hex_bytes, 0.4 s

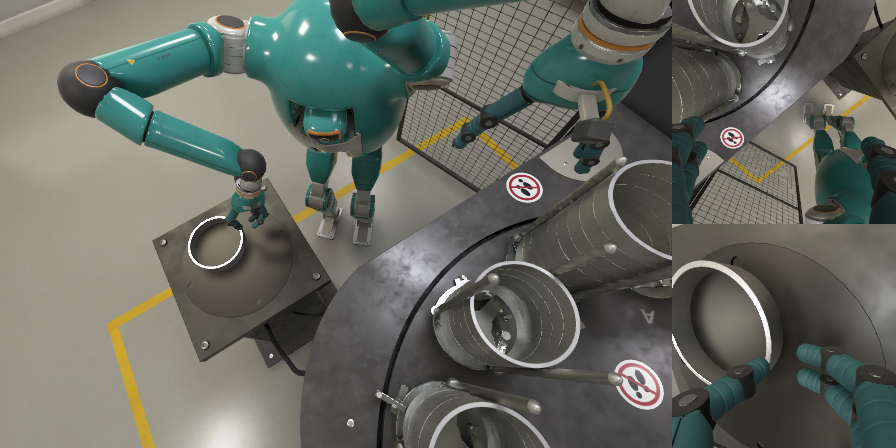R -304 794 347, -32 93 -20, 79 37 49, 23, tips 0 -21 145, 12 19 146, -12 19 146. L 218 344 247, 0 100 0, -97 0 23, 126, tips 0 75 145, 12 -74 147, -12 -74 147. Camera 853, -6 92 39, 100 6 0

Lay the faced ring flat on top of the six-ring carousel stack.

89A6F983D800800800C87800800800800800800800800800800800800800800800000800800800800800800800800800
